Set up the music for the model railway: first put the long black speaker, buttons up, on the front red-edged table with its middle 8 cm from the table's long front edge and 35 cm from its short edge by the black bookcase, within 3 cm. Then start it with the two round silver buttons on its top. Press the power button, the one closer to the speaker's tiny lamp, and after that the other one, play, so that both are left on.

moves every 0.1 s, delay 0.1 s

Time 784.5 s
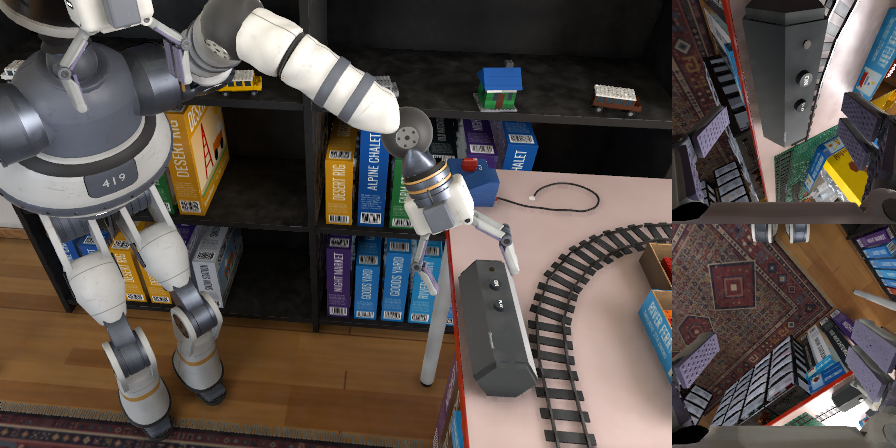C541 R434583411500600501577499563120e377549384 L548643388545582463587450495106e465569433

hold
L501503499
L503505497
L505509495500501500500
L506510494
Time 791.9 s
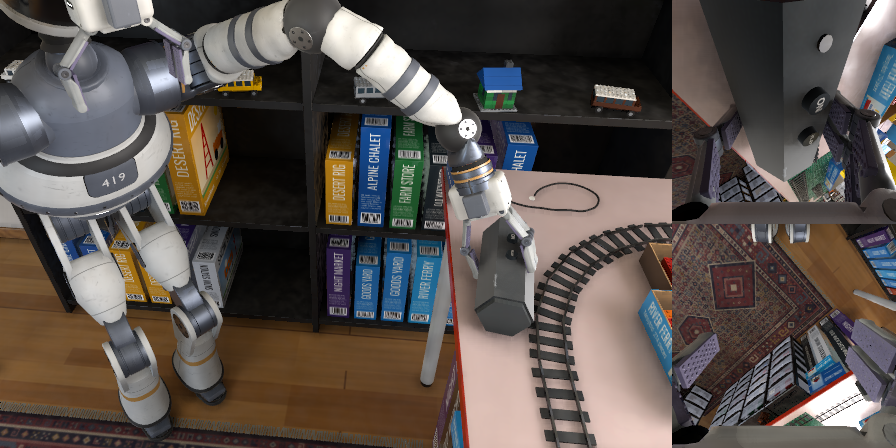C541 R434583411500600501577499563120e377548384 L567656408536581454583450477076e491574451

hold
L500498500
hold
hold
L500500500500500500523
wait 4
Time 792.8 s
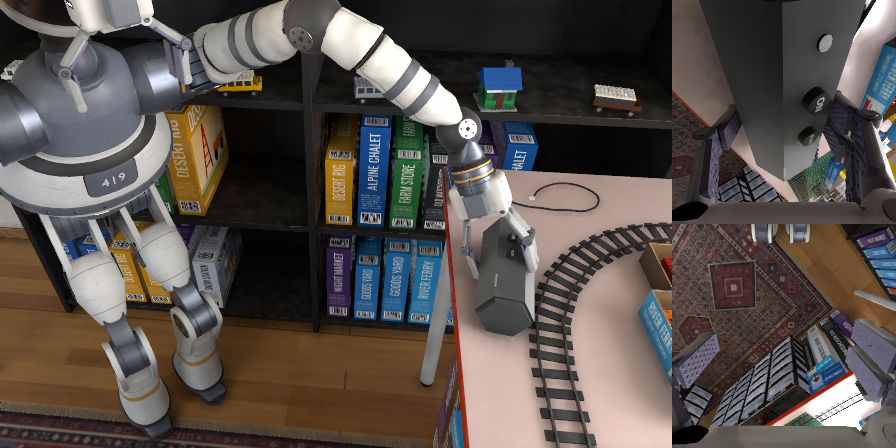C541 R434583411500600501577499563120e377548384 L567656408536581454583450477085e491575451

hold
L499499501
L497497501
L496494502
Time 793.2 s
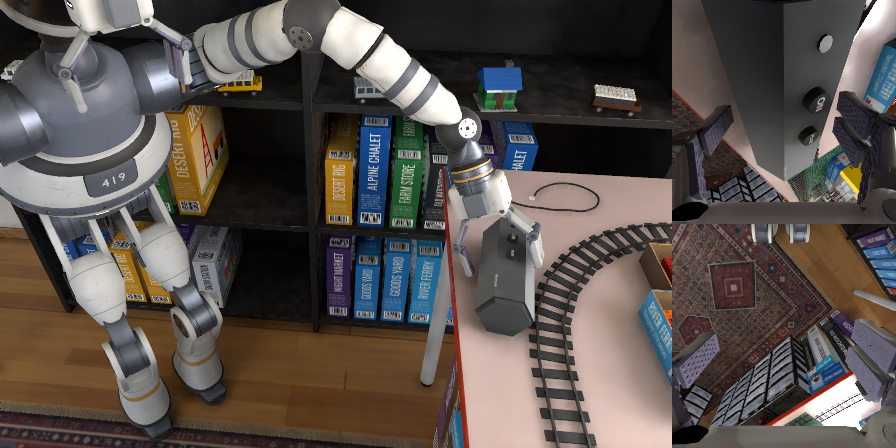C541 R434583411500600501577499563120e377548384 L567656408536581455583450477099e491574451

L496491504
L496489506502499499500
L495487507504497499500
L493486507506497499500
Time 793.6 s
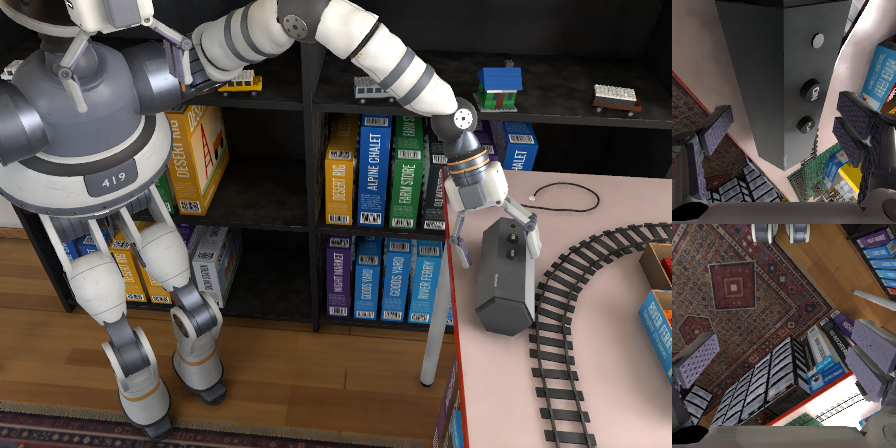C541 R434583411500600501577499563120e377548384 L565652410537582456583450477099e489571452

L493486508506497499500
L493487508506497498500
L494487507506497498500
L494489506505497499500
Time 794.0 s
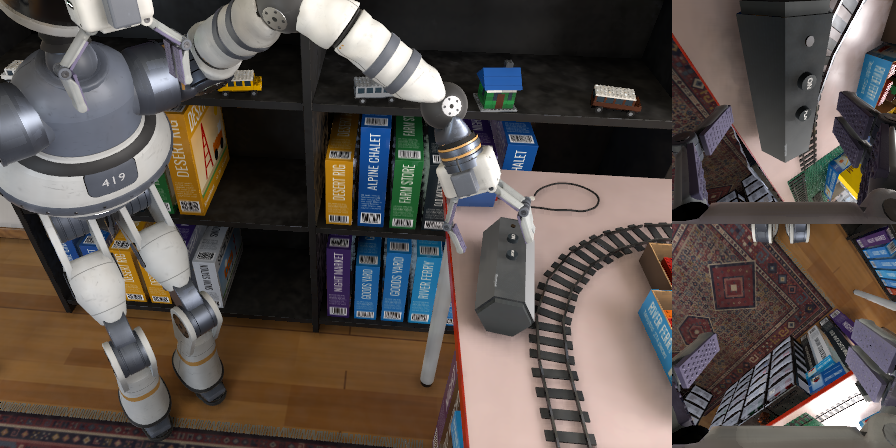C541 R434583411500600501577499563120e377548384 L562647413541584464583449477099e482566449

L496492505504497500500
L498494503
hold
L500499501501500500500
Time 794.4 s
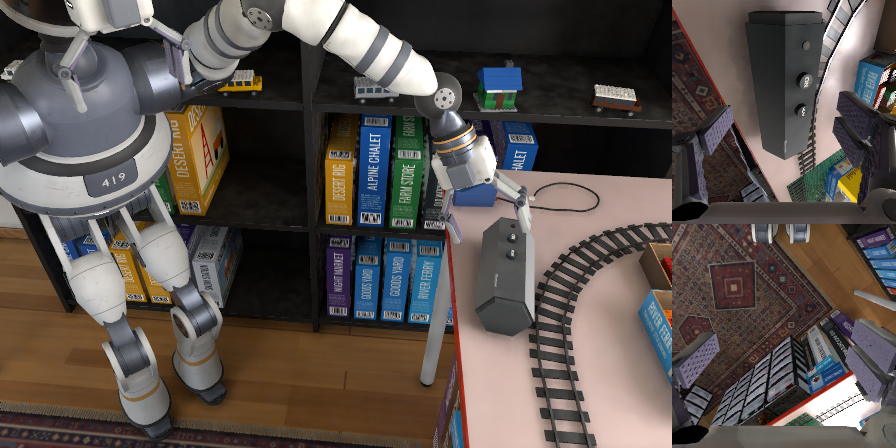C541 R434583411500600501577499563120e377548384 L561643415543585469583450477099e478564446

hold
hold
L501498500501500500493
L503496500501499500479
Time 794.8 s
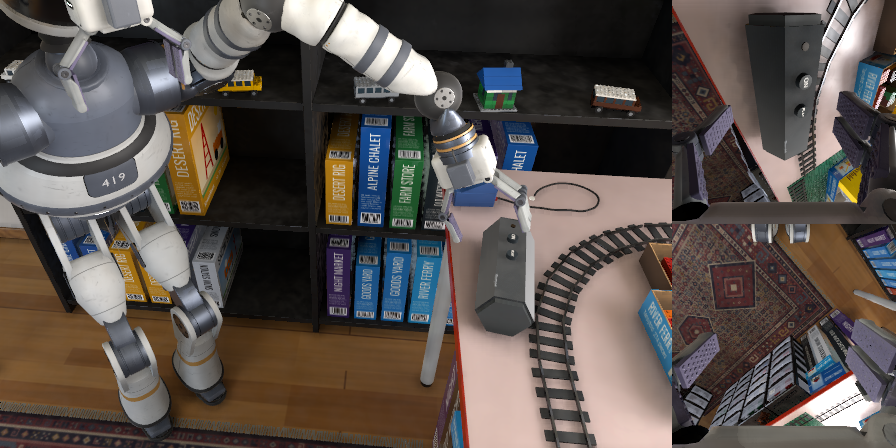C541 R434583411500600501577499563120e377548384 L561643415543585470583450477099e477564445

L505494501502499500500
L507493501503499500461
L509493500503498499500
L509494500504498499460
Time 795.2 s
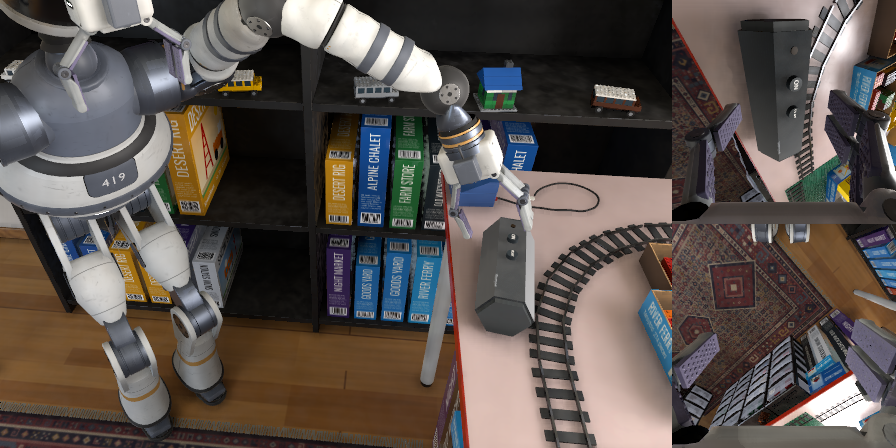C541 R434583411500600501577499563120e377548384 L563641416543586474584451476073e477565444

L510495501504498500477
L511495502504497500474
L511497502504497499500
L510500501504498499480
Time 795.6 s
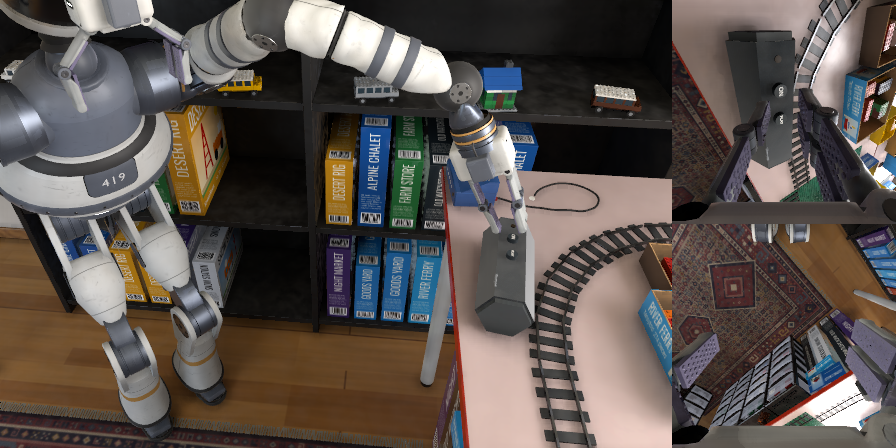C541 R434583411500600501577499563120e377548384 L567639416544588480585452477022e478569441

L509501501504498499500
L508502501503498499490
L506502501502499500500
L504501501502499500500
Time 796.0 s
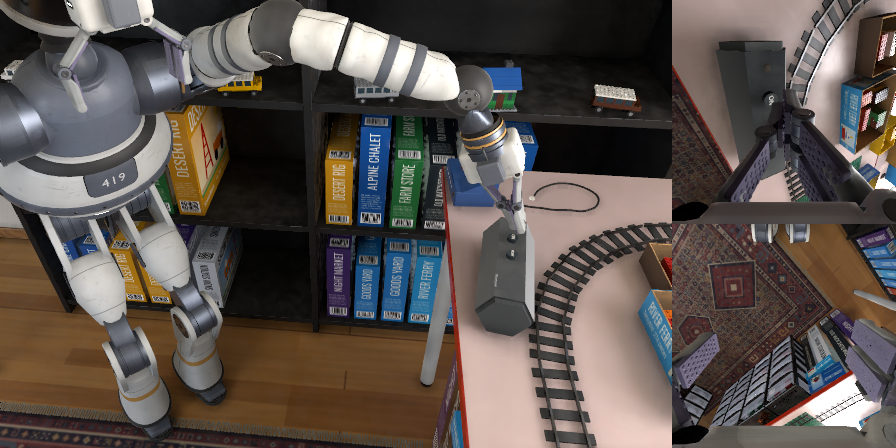C541 R434583411500600501577499563120e377548384 L570639416545588486585453476000e480574440

hold
hold
hold
hold
L500502500
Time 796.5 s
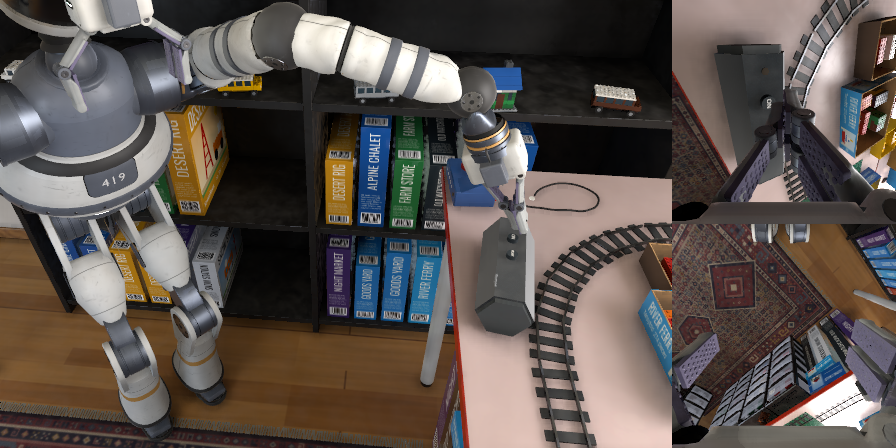C541 R434583411500600501577499563120e377548384 L571639417545588487585453476000e481575439

L500505500
L500506500
L500506500
L500505500
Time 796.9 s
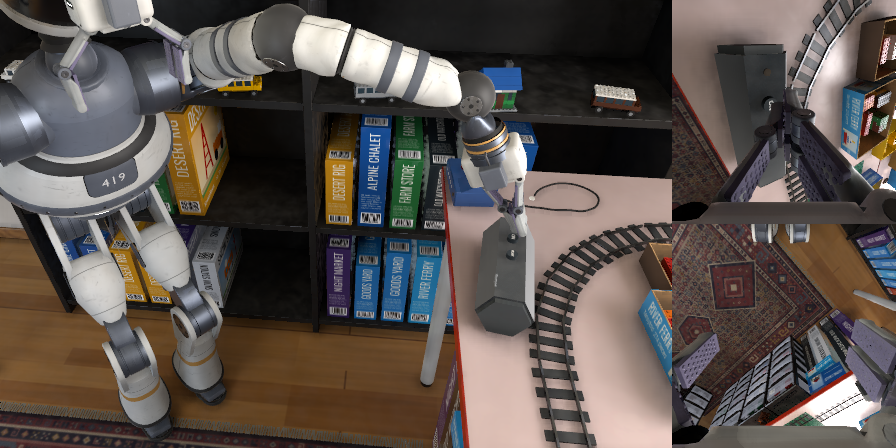C541 R434583411500600501577499563120e377548384 L571641417545588487585453476000e481576439

L501505500
L501503500
L500502500
L500502500
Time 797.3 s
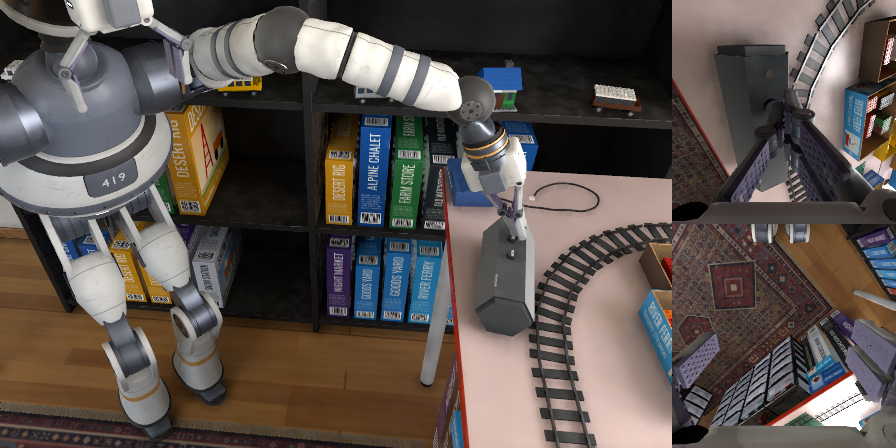C541 R434583411500600501577499563120e377548384 L571643417545588487585453476000e482577439

L500502500
L500502500
L500502500
L500502500
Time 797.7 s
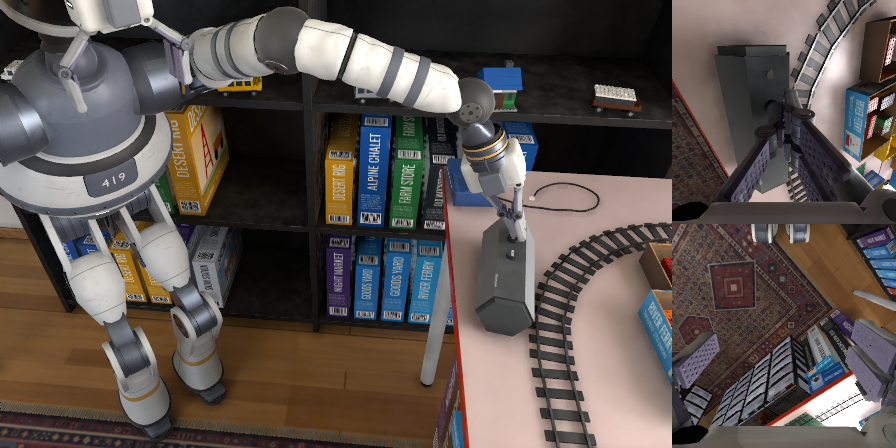C541 R434583411500600501577499563120e377548384 L571643417545588487585453476000e482577439

L500502500
L500502500
L500502500
hold
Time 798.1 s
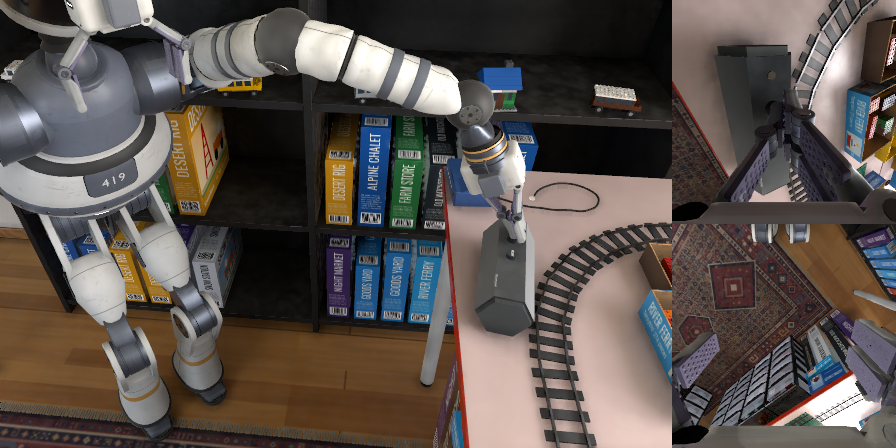C541 R434583411500600501577499563120e377548384 L571644417545588487585453476000e482577439

L501502500
hold
L500503500
Le498503497
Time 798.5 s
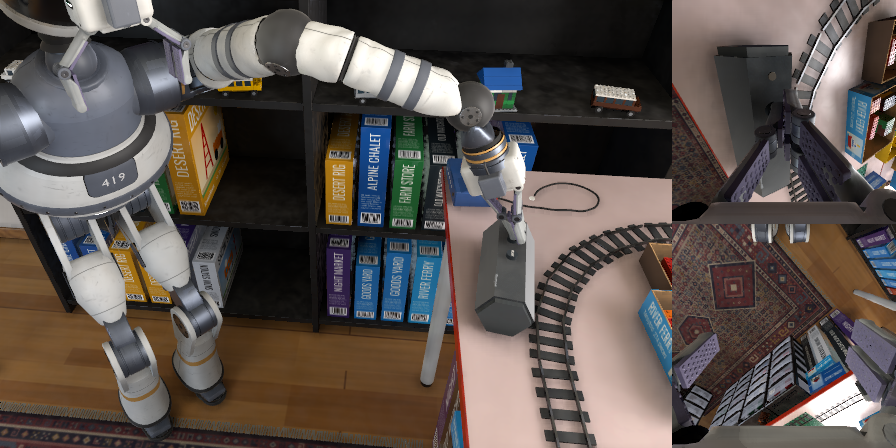C541 R434583411500600501577499563120e377548384 L572645417545588487585453476000e482577439

L500502500
L500500500
L500497501
L500495501
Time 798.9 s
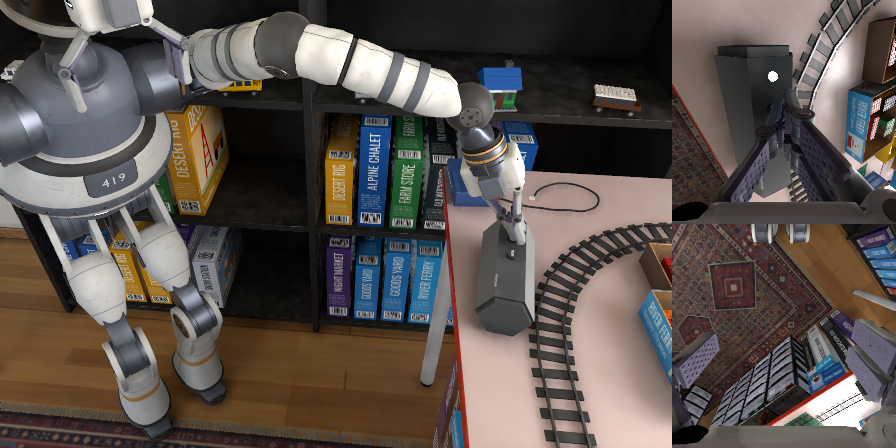C541 R434583411500600501577499563120e377549384 L572645417545588487585453476000e482578438

L500494501
L501494500
L501494499
L500494499
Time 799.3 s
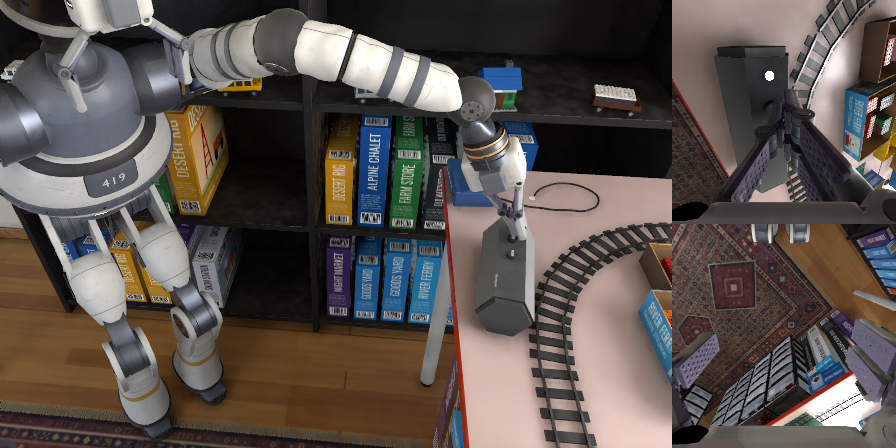C541 R434583411500600501577499563120e377549384 L572643417545588487585453476000e482577439

L499494499
hold
hold
hold
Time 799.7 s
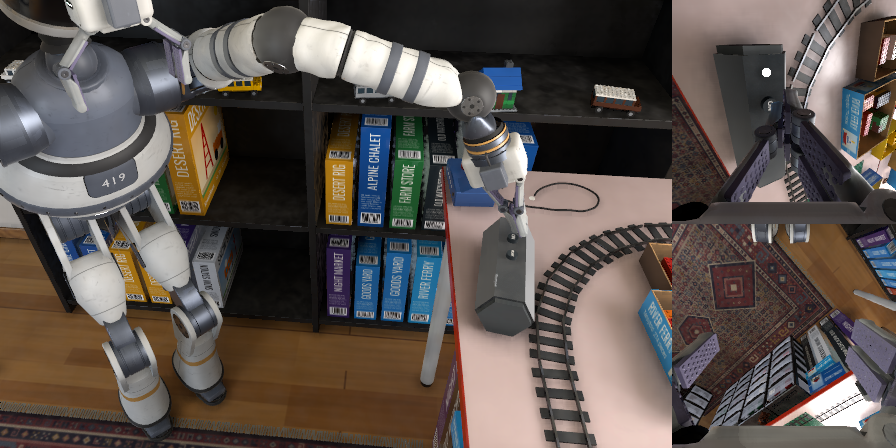C541 R434583411500600501577499563120e377549384 L571641417545588487585453476000e481576439

L499499497
L498499493
L497499489
L497500486
L496500485
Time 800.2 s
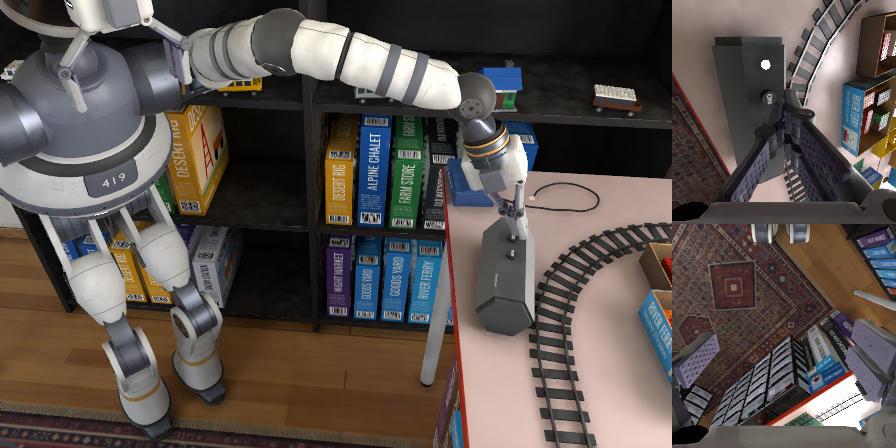C541 R434583411500600501577499563120e377549384 L571641414545588487585453476000e481577438

L496501485
L496502487
L497503490
hold
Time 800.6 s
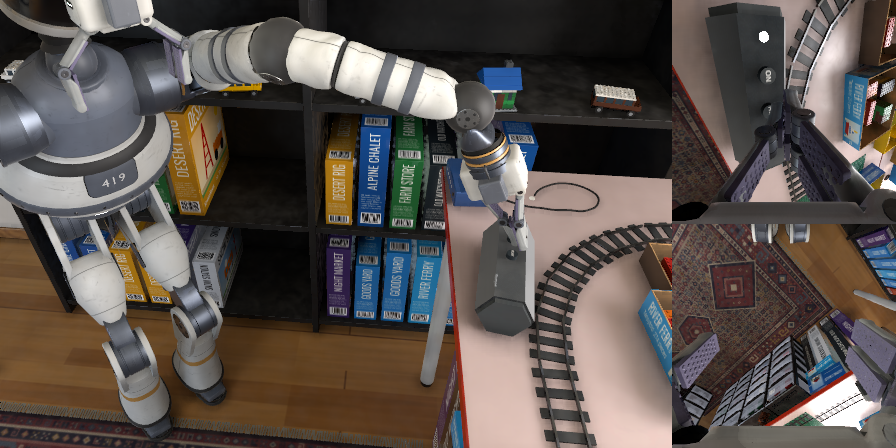C541 R434583411500600501577499563120e377549384 L569641408545588488585453476000e480580436

hold
hold
L500501500
L500503500
L500504500
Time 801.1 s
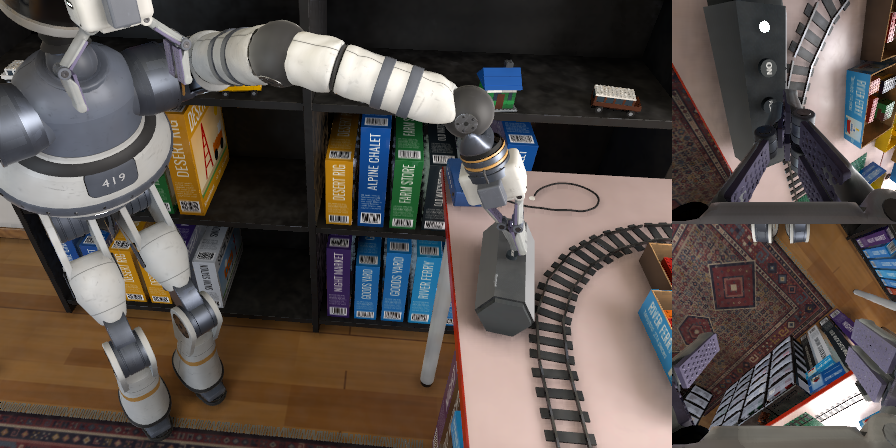C541 R434583411500600501577499563120e377549384 L569641407545588487585453476000e480580436

L500504500
L500504500
L500503500
L500503500
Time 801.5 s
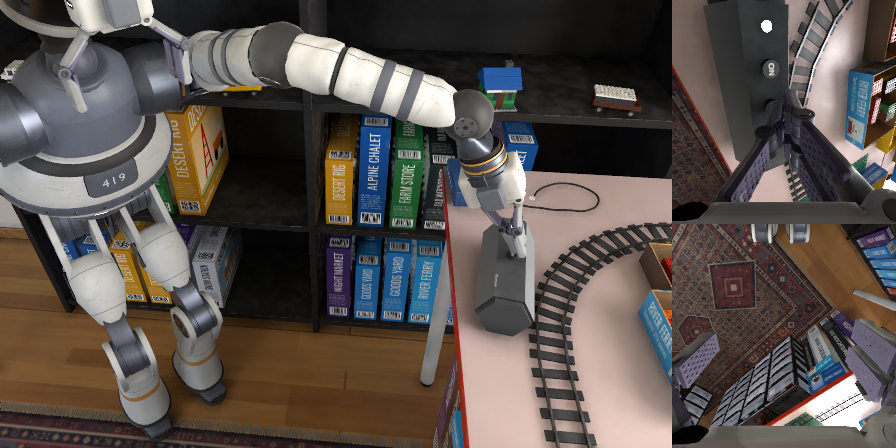C541 R434583411500600501577499563120e377549384 L569643407545588487585453476000e480581435

L500502501
L500502501
L501502500
hold
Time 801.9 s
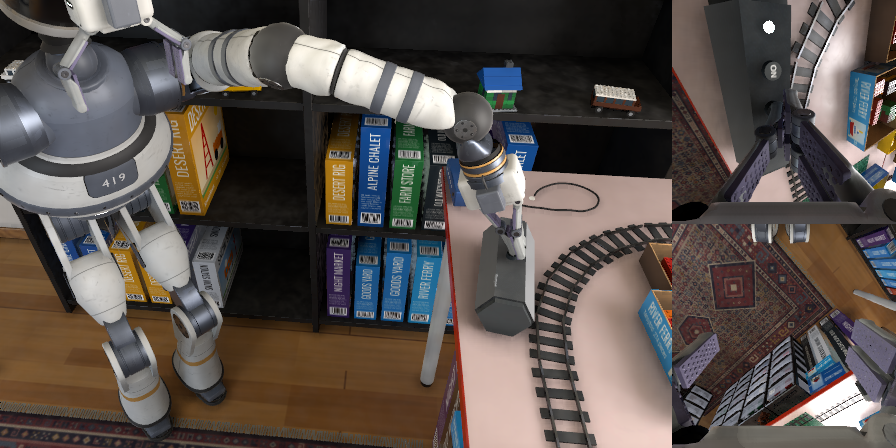C541 R434583411500600501577499563120e377549384 L569644407545588487585453476000e480581435

L500502500
hold
L499502500
hold
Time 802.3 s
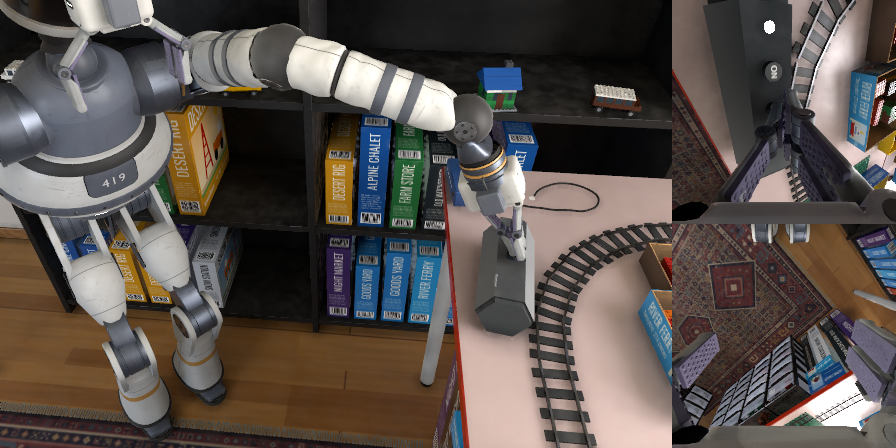C541 R434583411500600501577499563120e377549384 L569645407545588487585453476000e480581435

L500503500
hold
L500502500
L500500500
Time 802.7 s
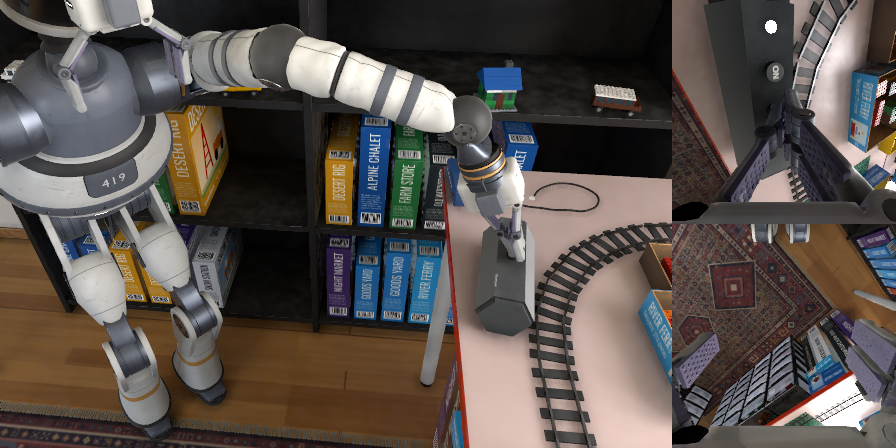C541 R434583411500600501577499563120e377549384 L569645407545588487585453476000e480581435

L500498500
L500495501
L500494501
L500494501
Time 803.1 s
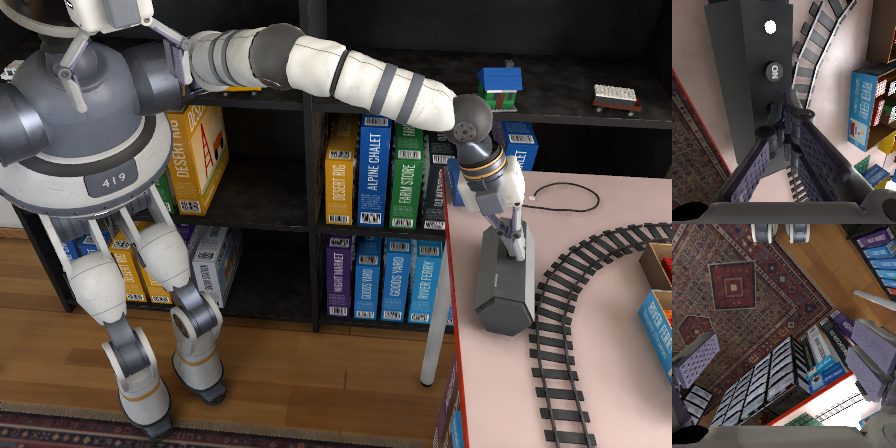C541 R434583411500600501577499563120e377549384 L569644407545588487585453476000e480581435

L499494500
L499494500
L500494499
L500495499
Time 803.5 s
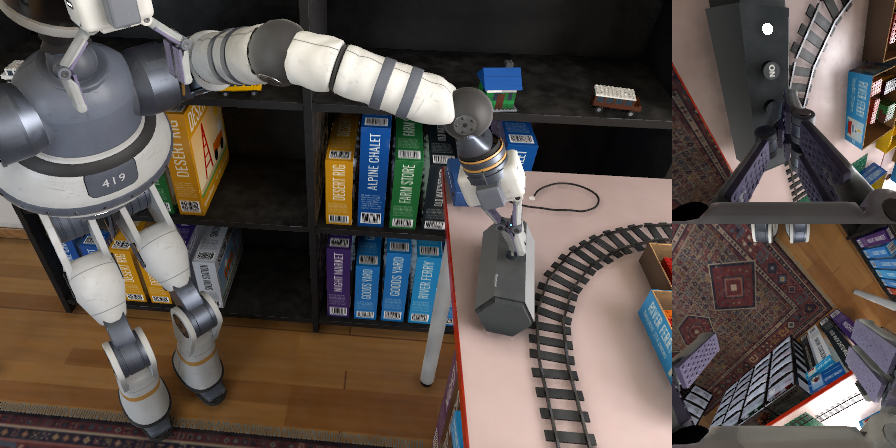C541 R434583411500600501577499563120e377549384 L569642407545588487585453476000e480580436

hold
hold
hold
L499496501
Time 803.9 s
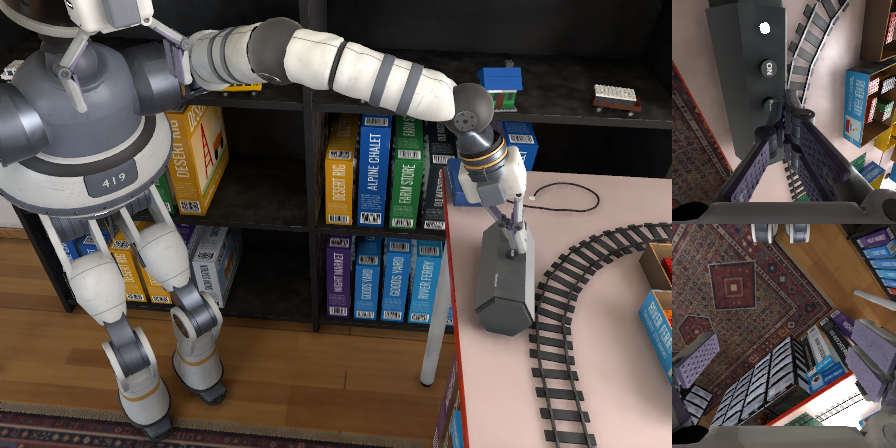C541 R434583411500600501577499563120e377549384 L569641407545588487585453476000e480579436

L498492502
L495487503
L493485503500500500518
L491482505e488487499
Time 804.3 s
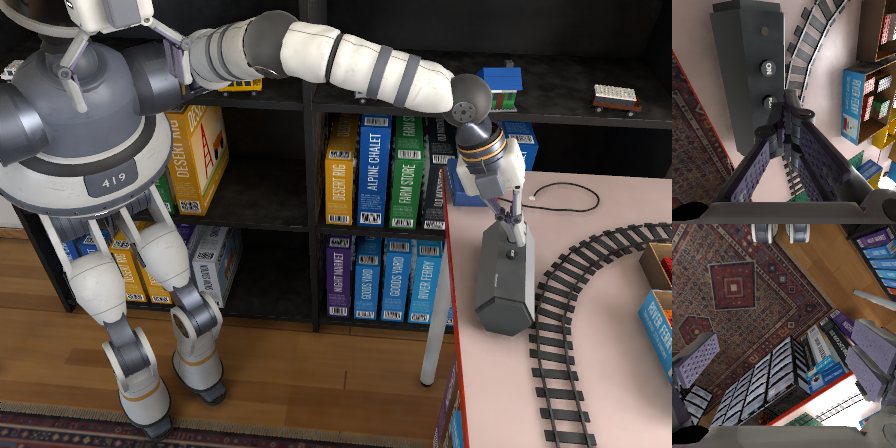C541 R434583411500600501577499563120e377549384 L567637408545588487585453476000e478577436

L489480508500500500540e486485499
L487478511500500500540
L485478513500500500540
L483477514501500500540
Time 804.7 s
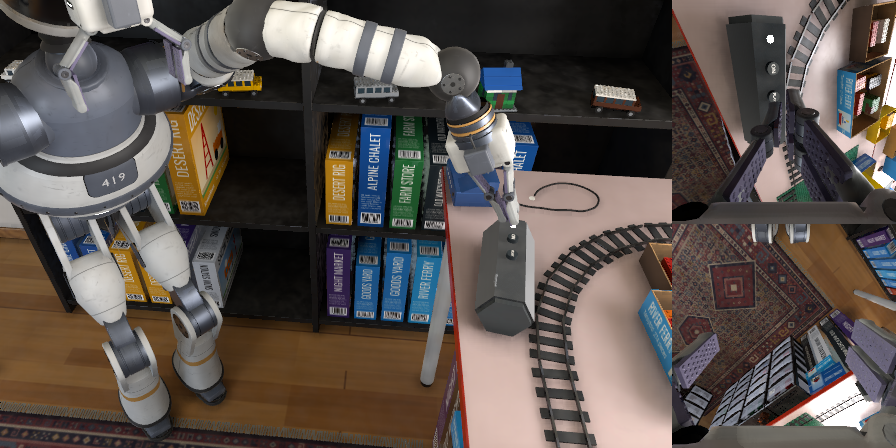C541 R434583411500600501577499563120e377548384 L563629412546588486585452476014e473570436

L481478514501500501540
L479480516501500501540
L479482520500499501540
L478484520500500501540e476483505
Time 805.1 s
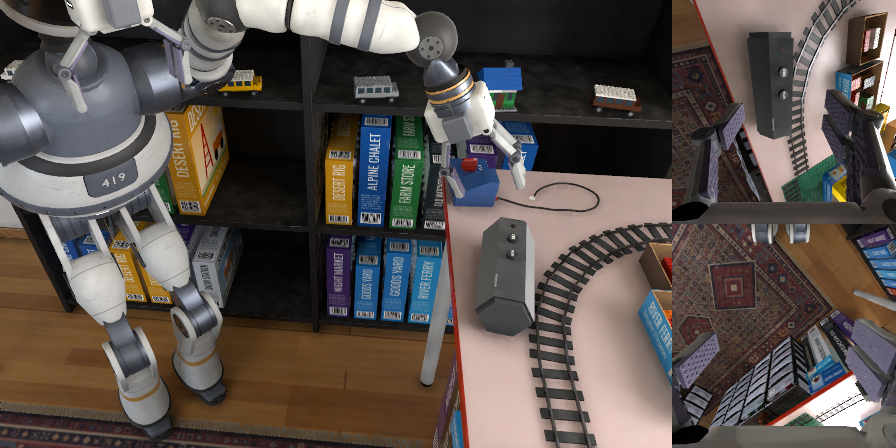C541 R434583411500600501577499563120e377548384 L555620418546588487584452476089e464561438

L477485519501500501525
L479487517
L482489516
L487492514e487495502
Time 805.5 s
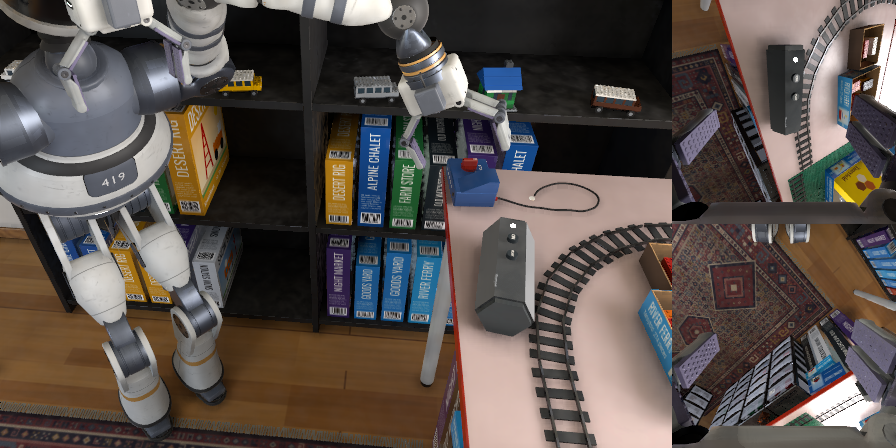C541 R434583411500600501577499563120e377548384 L546614425546588487585452476120e454555441

L491494510e490500497
L495497505e495502496
Le499501498
hold
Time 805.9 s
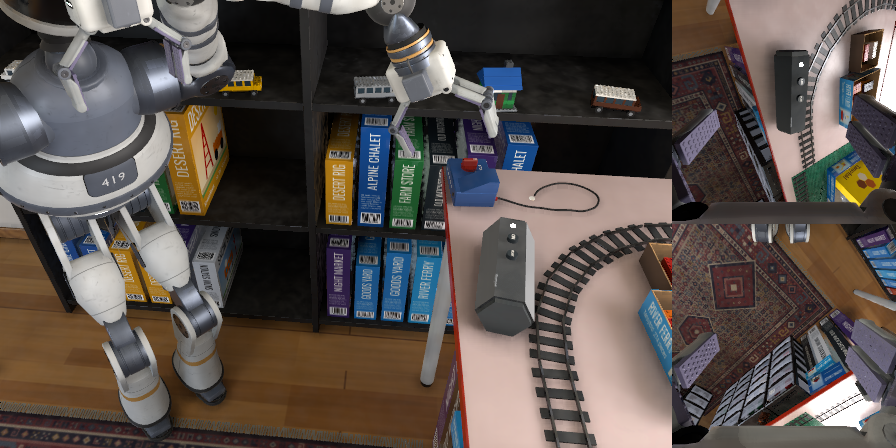C541 R434583411500600501577499563120e377548384 L543612429545588487585453476120e450553441

hold
hold
hold
hold
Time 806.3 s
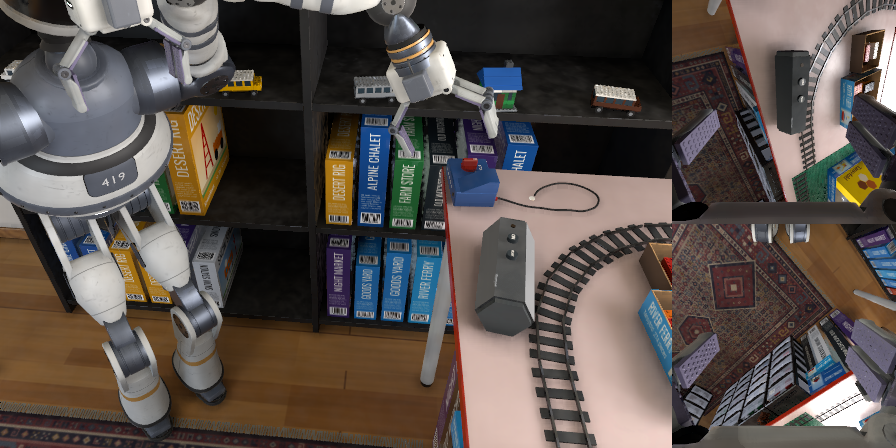C541 R434583411500600501577499563120e377548384 L543612429545588487585453476120e450554441

hold
hold
hold
hold
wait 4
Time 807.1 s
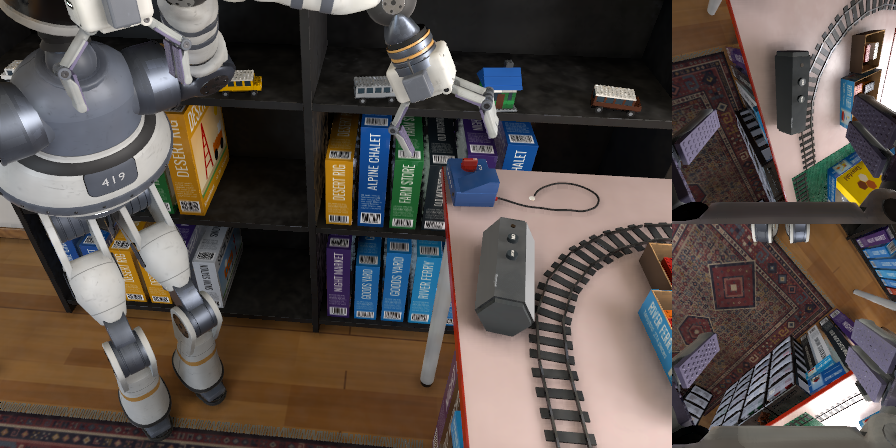C541 R434583411500600501577499563120e377548384 L543612429545588487585453476120e450554441

hold
hold
hold
hold
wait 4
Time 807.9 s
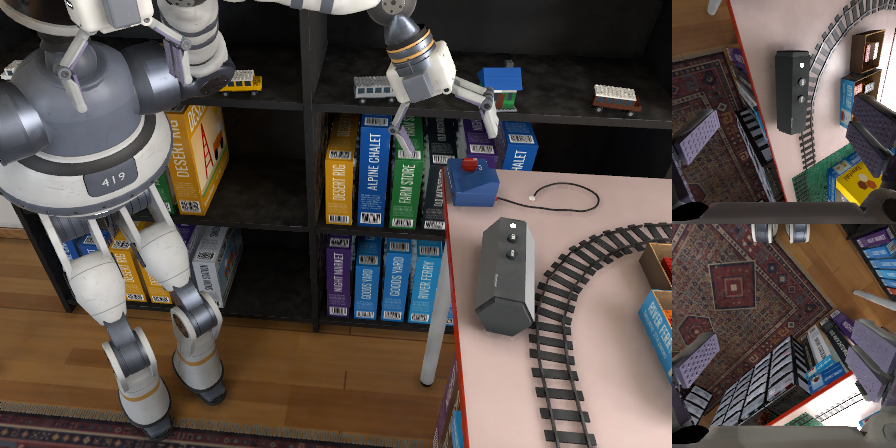C541 R434583411500600501577499563120e377548384 L543612429545588487585453476120e450553441

hold
hold
hold
hold
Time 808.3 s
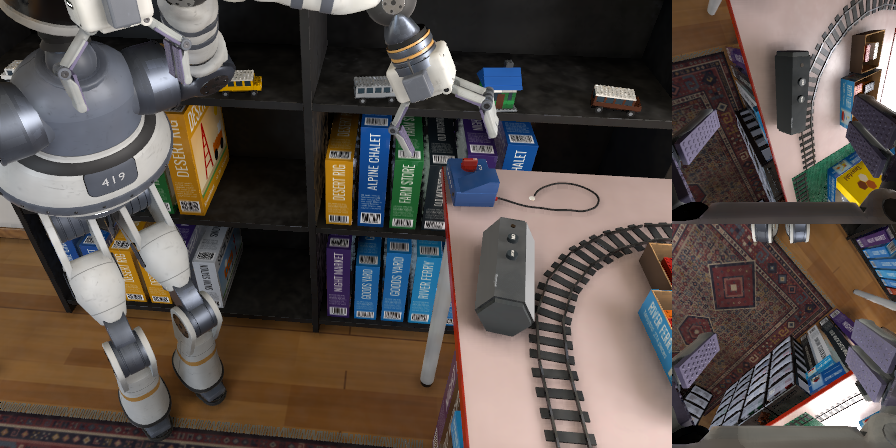C541 R434583411500600501577499563120e377548384 L543612429545588487585453476120e450554441

hold
hold
hold
hold
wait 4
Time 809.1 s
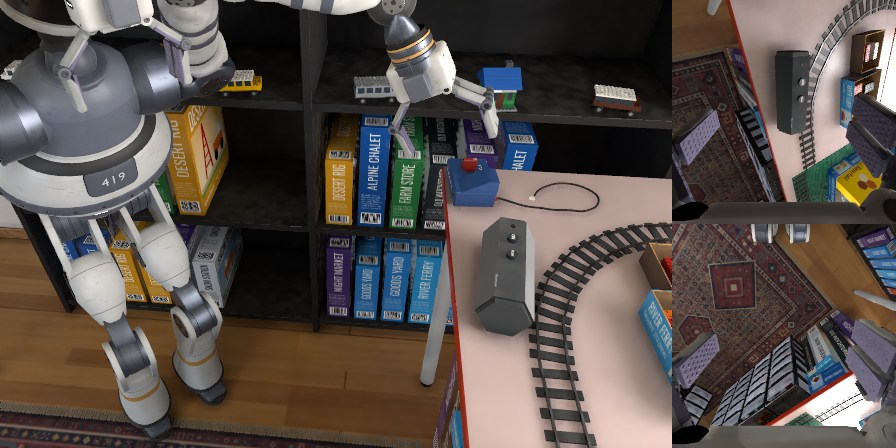C541 R434583411500600501577499563120e377548384 L543612429545588487585453476120e450554441

hold
hold
hold
hold
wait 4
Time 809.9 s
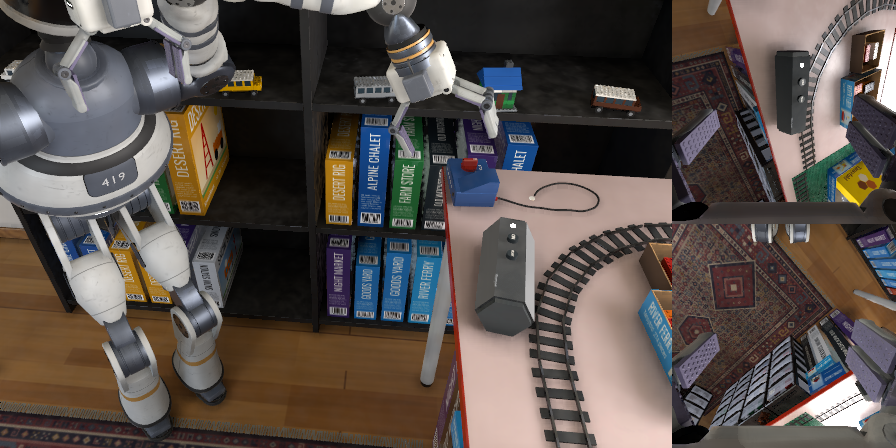C541 R434583411500600501577499563120e377548384 L543612429545588487585453476120e450554441

hold
hold
hold
hold
